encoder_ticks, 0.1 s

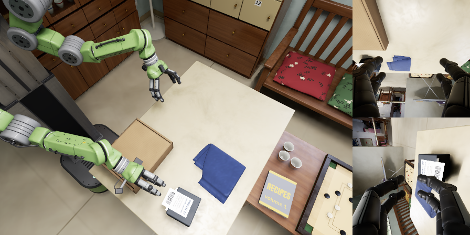R joints -23 15 20 57 149 38 15, 736 30 201, 86 16 -48, -47 -8 -88, 24, tips 18 -20 147, 18 20 147, -18 21 146, -18 -20 147. L joints 33 -36 85 60 47 -101 -90, 501 391 255, 50 0 -87, 0 100 0, 113, tips 18 64 146, 18 -64 146, -18 -64 147, -18 64 147. Torso joints 821. Base. Camera 904 -46 995, -33 40 -86, 80 61 -2
1785,2218,2277,2694,3744,2481,2214,24,18,-20,147,18,20,147,-18,21,146,-18,-20,147,2425,1636,3017,2731,2583,904,1021,113,18,64,146,18,-64,146,-18,-64,147,-18,64,147,821,0,0,2048

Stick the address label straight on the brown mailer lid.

1784,2214,2282,2697,3743,2485,2212,25,18,-21,147,18,20,146,-18,21,146,-18,-20,147,2427,1634,3019,2733,2585,901,1022,113,18,64,146,18,-64,146,-18,-64,147,-18,64,147,796,0,0,2048
